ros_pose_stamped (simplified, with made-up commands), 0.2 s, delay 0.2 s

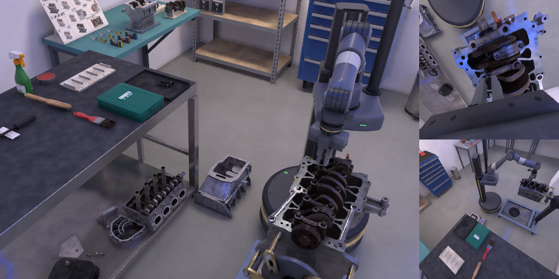R 650 -148 1032, 0 0 -100, 46 89 0, 13. Base. Camera 1714 -377 1864, -80 -10 -60, -14 99 2
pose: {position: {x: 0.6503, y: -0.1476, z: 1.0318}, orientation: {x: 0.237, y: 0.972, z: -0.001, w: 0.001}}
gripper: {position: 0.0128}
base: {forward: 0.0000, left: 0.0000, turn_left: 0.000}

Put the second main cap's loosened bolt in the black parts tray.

pose: {position: {x: 0.6496, y: -0.1480, z: 1.0329}, orientation: {x: -0.003, y: 1.000, z: -0.001, w: 0.001}}
gripper: {position: 0.0000}
